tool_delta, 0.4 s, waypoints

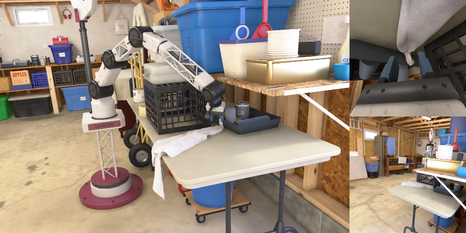R 217 445 1514, 14 91 40, -92 -4 40, 47. Camera 1270, -2 27 96, 100 6 0

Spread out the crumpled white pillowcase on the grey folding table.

R496501485
